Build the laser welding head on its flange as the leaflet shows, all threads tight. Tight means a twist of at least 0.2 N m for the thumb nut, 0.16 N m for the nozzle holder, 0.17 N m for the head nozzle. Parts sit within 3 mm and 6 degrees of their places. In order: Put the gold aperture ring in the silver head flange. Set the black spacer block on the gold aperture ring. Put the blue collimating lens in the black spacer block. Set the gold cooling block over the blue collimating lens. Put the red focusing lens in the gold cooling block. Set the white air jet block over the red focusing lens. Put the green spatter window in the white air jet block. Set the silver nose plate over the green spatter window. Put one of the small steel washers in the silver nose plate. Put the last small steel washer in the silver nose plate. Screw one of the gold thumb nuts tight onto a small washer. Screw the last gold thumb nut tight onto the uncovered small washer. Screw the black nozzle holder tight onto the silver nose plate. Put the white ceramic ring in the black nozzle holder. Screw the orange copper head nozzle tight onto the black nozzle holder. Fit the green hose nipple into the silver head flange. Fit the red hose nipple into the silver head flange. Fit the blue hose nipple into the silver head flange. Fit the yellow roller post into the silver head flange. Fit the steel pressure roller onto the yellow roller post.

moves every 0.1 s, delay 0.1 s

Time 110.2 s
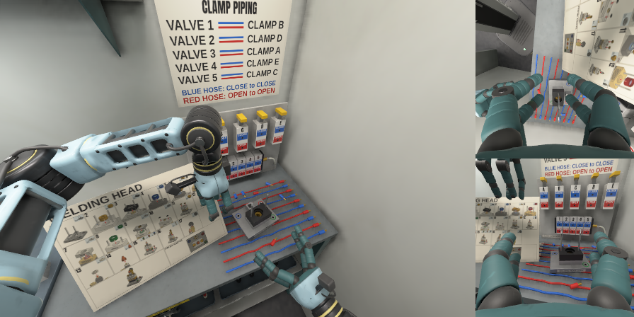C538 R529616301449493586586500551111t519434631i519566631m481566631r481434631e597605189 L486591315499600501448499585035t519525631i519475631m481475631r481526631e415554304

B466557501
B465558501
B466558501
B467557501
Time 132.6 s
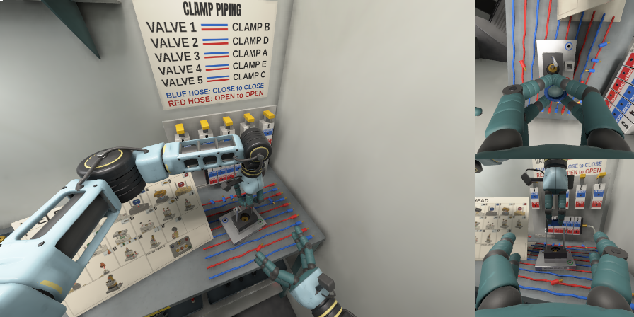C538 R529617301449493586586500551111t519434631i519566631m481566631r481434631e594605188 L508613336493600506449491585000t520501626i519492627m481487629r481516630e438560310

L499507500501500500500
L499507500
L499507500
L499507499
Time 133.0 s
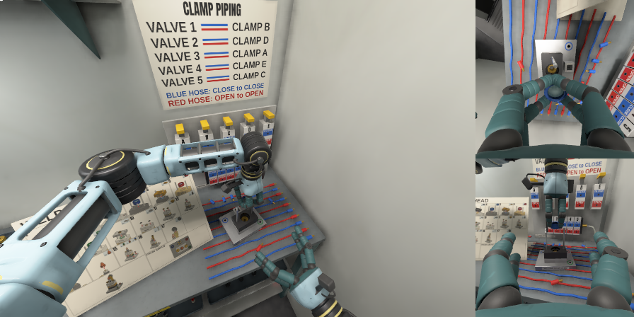C538 R529617301449493586586500551111t519434631i519566631m481566631r481434631e594605188 L508615337493599507449490585000t520501626i519492627m481487629r481516630e438561310

L499507499
L499507499
L499507499
L500508499
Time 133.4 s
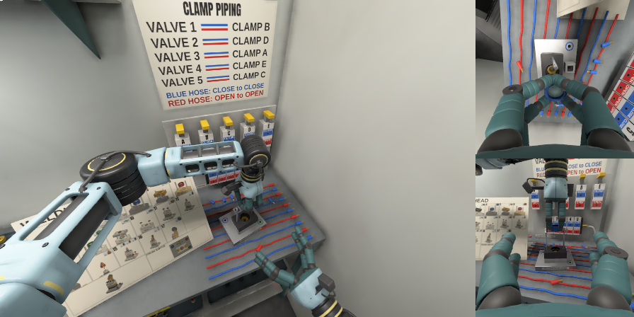C538 R529617301449493586586500551111t519434631i519566631m481566631r481434631e594605188 L508618336493599507449490585000t520501626i519492627m481487629r481516630e438562310

L500508499
L500508499
L499507499
L499507499
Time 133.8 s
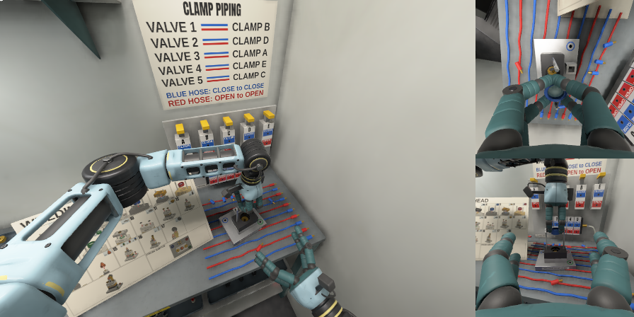C538 R529617301449493586586500551111t519434631i519566631m481566631r481434631e594605188 L508620336493599507449490585000t520501626i519492627m481487629r481516630e438564309

L498507499
L499507499
L499507499
L499507499
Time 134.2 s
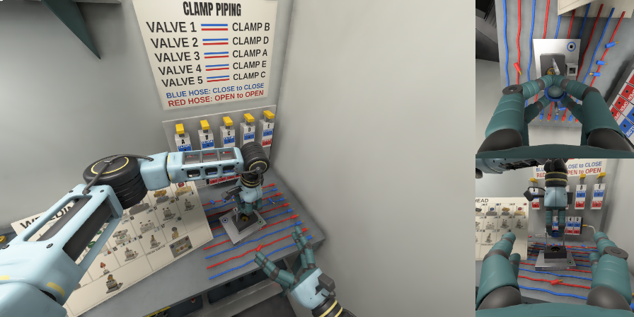C538 R529617301449493586586500551111t519434631i519566631m481566631r481434631e594605188 L508623336493599507449490585000t520501626i519492627m481487629r481516630e438565309

L499507499
L499507499
L500507499
L500507499
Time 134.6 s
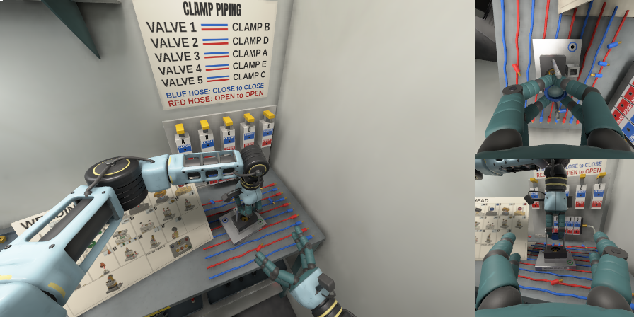C538 R529617301449493586586500551111t519434631i519566631m481566631r481434631e594605188 L508625336493599507449490585000t520501626i519492627m481487629r481516630e438566309

L500507499
L500508499
L500508499
L500508499
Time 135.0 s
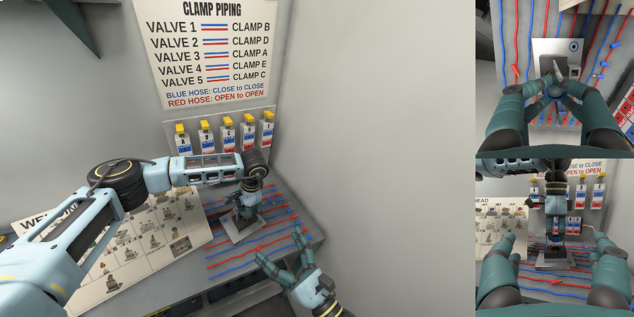C538 R529617301449493586586500551111t519434631i519566631m481566631r481434631e594605188 L508628337493599507449490585000t520502627i519492627m481487629r481517630e439567309

L499507499
L499507499
L499507499
L498507499
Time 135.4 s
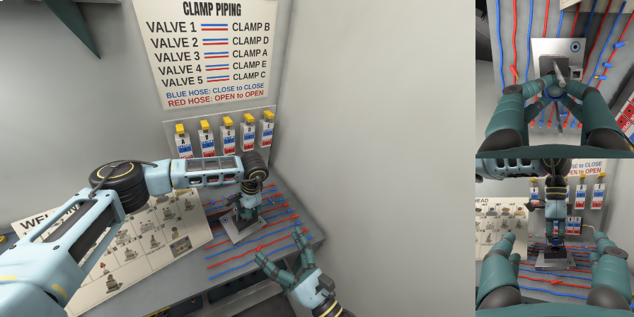C538 R529617301449493586586500551111t519434631i519566631m481566631r481434631e594605188 L508630337493599507449490585000t520502627i519492627m481487629r481517630e439568309

L498507499
L498507499
L499507498
L499507498
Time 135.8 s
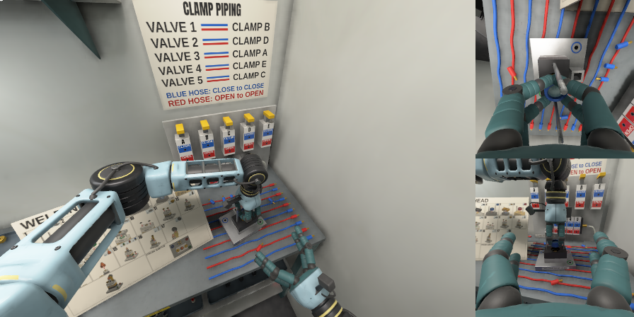C538 R529617301449493586586500551111t519434631i519566631m481566631r481434631e594605188 L508633336493599507449490585000t520502627i519492627m481487629r481517630e439569309

L499506498
L498504499
hold
hold
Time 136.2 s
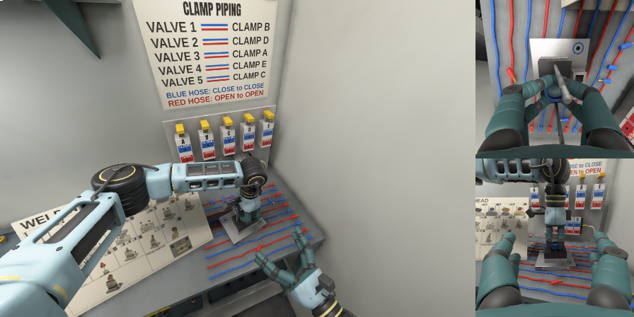C538 R529617301449493586586500551111t519434631i519566631m481566631r481434631e594605188 L508634336493599507449490585000t520502627i519492627m481487629r481517630e439570309

L499500499
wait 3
L500500499499500501500
L500500499499500502500
hold
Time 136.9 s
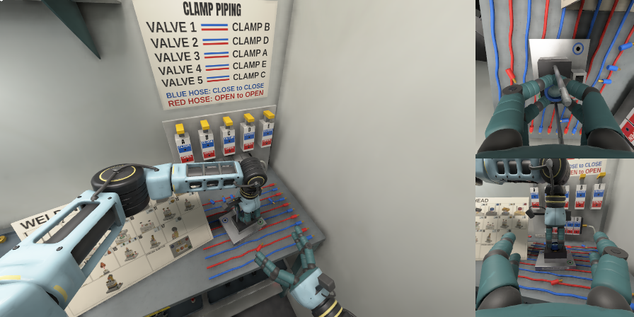C538 R529617301449493586586500551111t519434631i519566631m481566631r481434631e594605188 L508634336492599506449490585000t520502627i519492627m481487629r481517630e439570309

L500501499
hold
L499502499
hold
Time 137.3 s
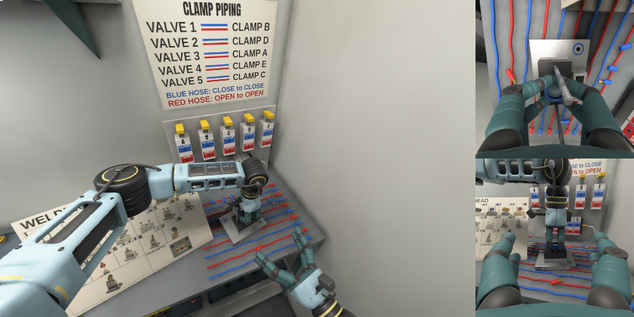C538 R529617301449493586586500551111t519434631i519566631m481566631r481434631e594605188 L508635336491599506449490585000t520502627i519492627m481487629r481517630e440570309

L499501500
L499501500
hold
L499501499
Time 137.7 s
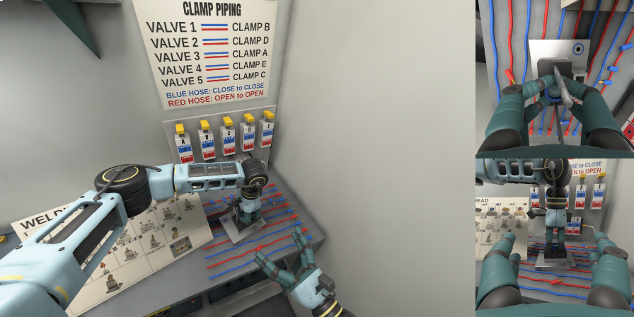C538 R529617301449493586586500551111t519434631i519566631m481566631r481434631e594605188 L507635336491599506449490586000t520502627i519492627m481487629r481517630e440570309

L499501499
L499501499
L499501499
L499501499
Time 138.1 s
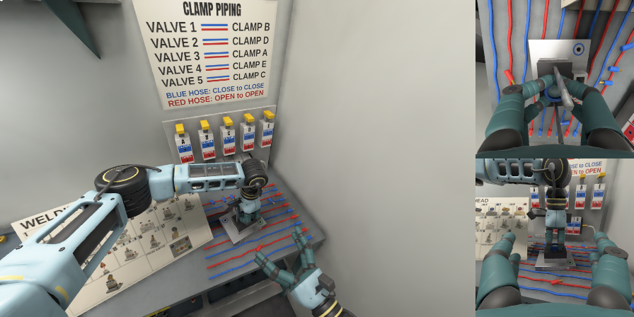C538 R529617301449493586586500551111t519434631i519566631m481566631r481434631e594605188 L507636336491599506449490585000t520502627i519492627m481487629r481517630e440570309

L499501500
L500501499
L500501499
hold
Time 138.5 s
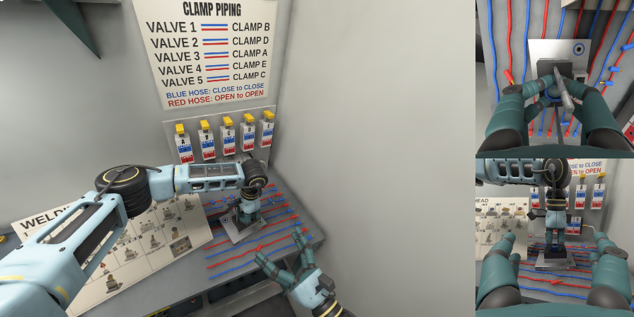C538 R529617301449493586586500551111t519434631i519566631m481566631r481434631e594605188 L508636336491599506449490585000t520502627i519493627m481487628r481517630e440571309

L499502500
hold
L499499499t499497499i500508497m500513495r500482493
Lt499496498i500509496m500514494r500481492
hold
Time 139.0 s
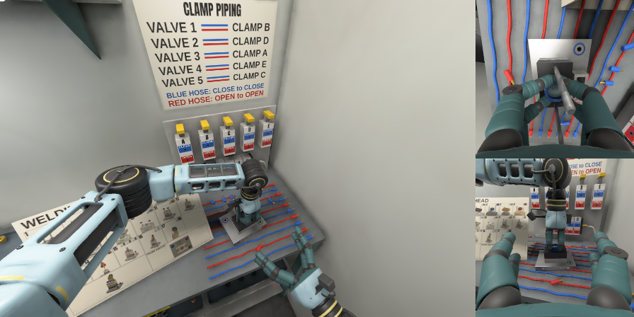C538 R529617301449493586586500551111t519434631i519566631m481566631r481434631e594605188 L508636337491599506449490586000t520502627i519493627m481487628r481517630e440571309

hold
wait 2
L500500500t499497498
Lt499502500i500504498m500509497r500486495
Lt499512503i500493502m500499501r500497499
